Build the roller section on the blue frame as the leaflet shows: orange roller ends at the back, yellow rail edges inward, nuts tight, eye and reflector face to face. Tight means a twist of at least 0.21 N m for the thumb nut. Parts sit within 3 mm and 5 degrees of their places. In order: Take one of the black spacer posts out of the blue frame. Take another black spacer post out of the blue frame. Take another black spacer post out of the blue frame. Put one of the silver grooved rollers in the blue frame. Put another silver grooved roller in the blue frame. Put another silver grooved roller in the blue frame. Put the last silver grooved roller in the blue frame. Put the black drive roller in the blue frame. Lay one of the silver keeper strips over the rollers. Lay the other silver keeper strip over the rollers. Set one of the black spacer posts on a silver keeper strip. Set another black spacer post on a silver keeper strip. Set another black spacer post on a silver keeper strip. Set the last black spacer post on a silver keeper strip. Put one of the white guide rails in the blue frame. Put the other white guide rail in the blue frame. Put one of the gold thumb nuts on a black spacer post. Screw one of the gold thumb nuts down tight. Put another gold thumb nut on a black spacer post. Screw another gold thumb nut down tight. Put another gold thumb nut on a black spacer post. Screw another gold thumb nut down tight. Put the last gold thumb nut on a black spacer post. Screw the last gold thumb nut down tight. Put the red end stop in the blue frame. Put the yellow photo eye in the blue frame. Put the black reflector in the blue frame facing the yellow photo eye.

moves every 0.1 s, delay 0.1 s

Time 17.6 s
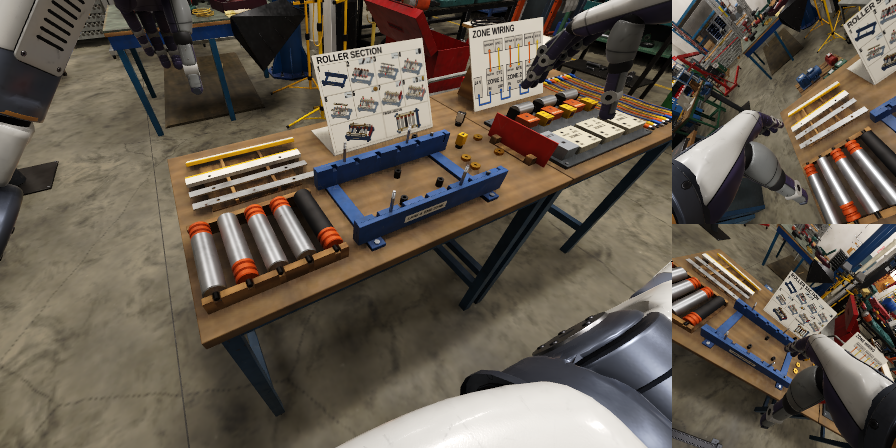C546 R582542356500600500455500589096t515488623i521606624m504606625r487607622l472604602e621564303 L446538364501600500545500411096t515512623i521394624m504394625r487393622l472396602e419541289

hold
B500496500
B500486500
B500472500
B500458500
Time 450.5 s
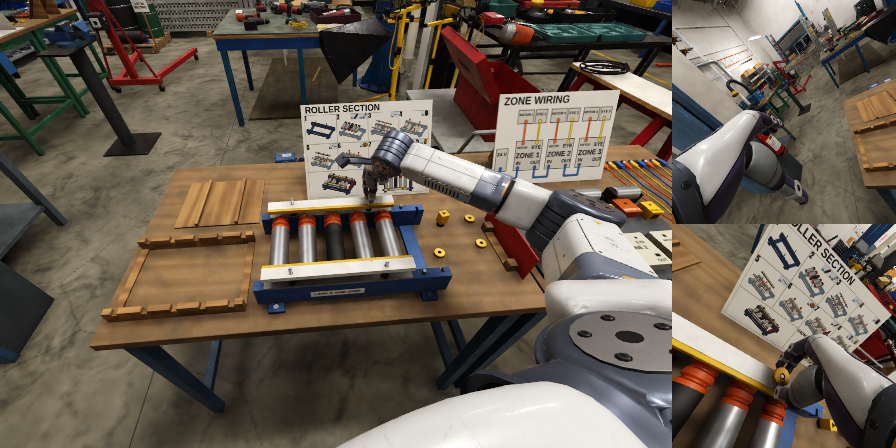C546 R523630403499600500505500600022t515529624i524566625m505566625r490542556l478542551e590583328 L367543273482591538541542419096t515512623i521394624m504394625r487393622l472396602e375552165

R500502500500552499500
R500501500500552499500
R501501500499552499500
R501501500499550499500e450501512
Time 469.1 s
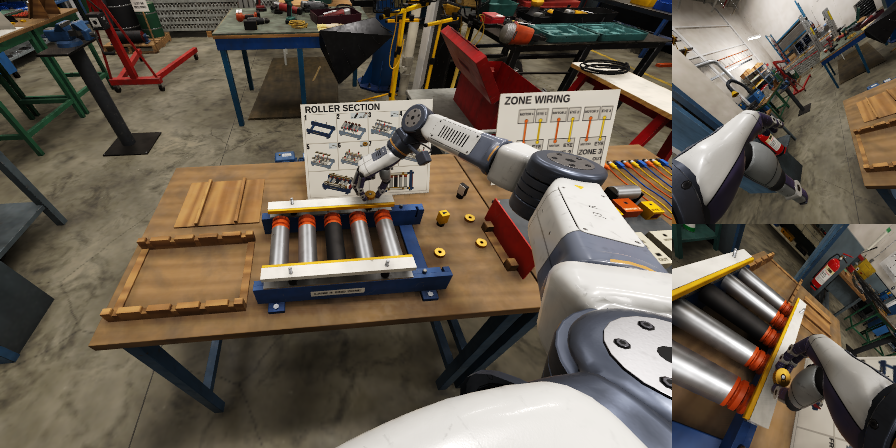C546 R524630403500600500400500494022t515528624i524564625m506566625r490541558l479540553e583570336 L367542273482591538541542419096t515512623i521394624m504394625r487393622l472396602e375552165

R501500501500526500500i498490497l500501499
R501499501500533499500t502519494r500501499
R501499500500537500500t502522493i498488496m499488495r500501499l500501499e525487487
R501500500501539500500t502525492i498486496m499487495
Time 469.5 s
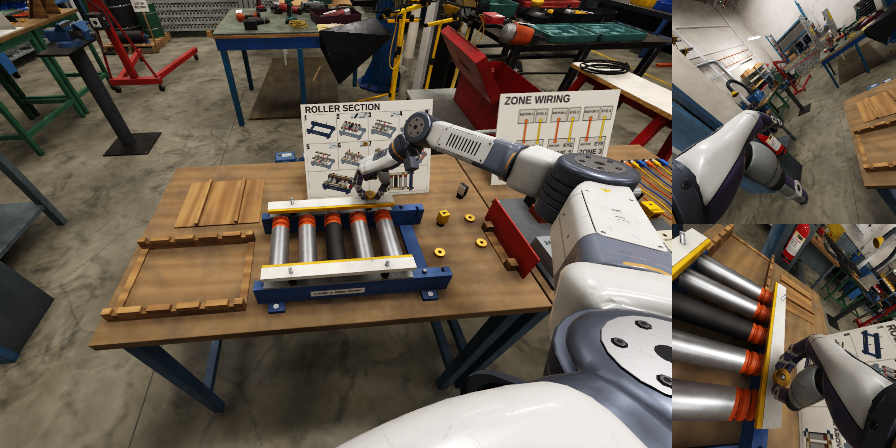C546 R523630403501600499405501530022t515528624i524564626m507566625r490542557l478541551e591569333 L367542273482591538541542419096t515512623i521394624m504394625r487393622l472396602e375552165

R502500501501539500500t503526490i497486495m499486494
R501500501500538500500t503526491i497486495
R501500501500537500500
R501500501500539500500
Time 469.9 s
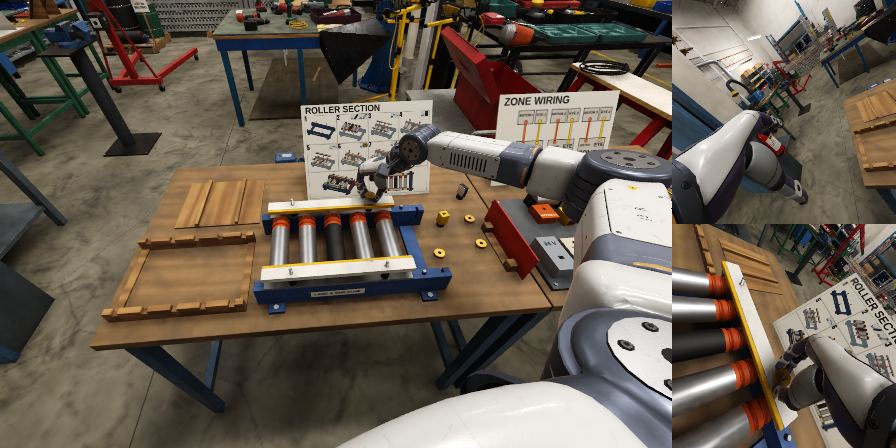C546 R523630403500600499433500574021t515528624i524563626m506566625r490543556l478541551e597565329 L367543273482591538541542419096t515512623i521394624m504394625r487393622l472396602e375552165

R502500501500541500500t501518494i498489496m500489496l500501500
R502500501500544500500t502520493i498488496
R501500500500548499500t502523492i497487495m500487495
R501500499500551499500t502526491i497485495m500486495
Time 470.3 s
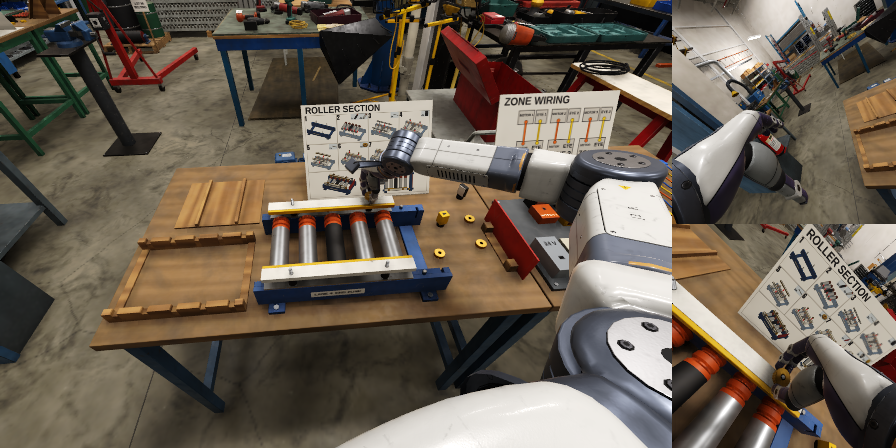C546 R523630403499600499475500597021t515528624i525564625m506566625r490543556l478542551e596566330 L367543273482591538541542419096t515512623i521394624m504394625r487393622l472396602e375552165

R501500499500553500500
R502499499500554500500m500486494e460509519
R502499499500554499500t501522493i497487496m500488495
R502499499499554499500t500519494i497489496m499489496
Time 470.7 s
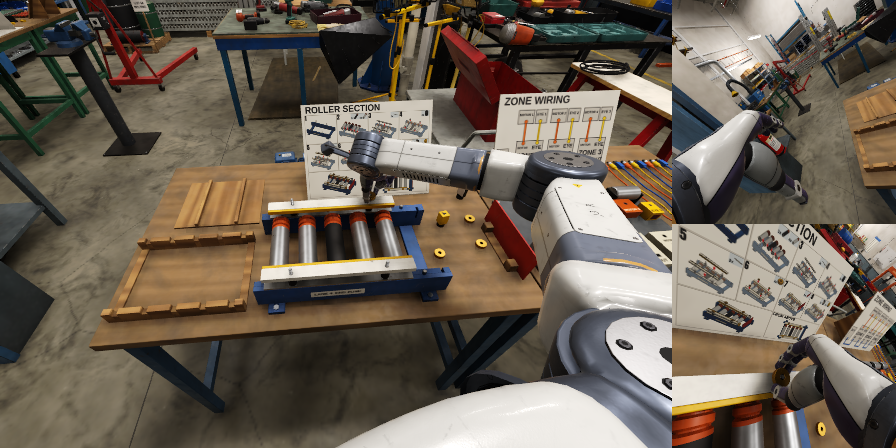C547 R523630403499600500553500585021t516528624i525564625m507565625r490543556l478542551e583570336 L367543273482591538541542419096t515512623i521394624m504394625r487393622l472396602e375552164

R501499499499554500500t500522493i497487496
R501499498499551500500t500520493i498488496e453506511
R501499498500545499500t501523492
R501498498500538499500t501525491i498486495m500488495
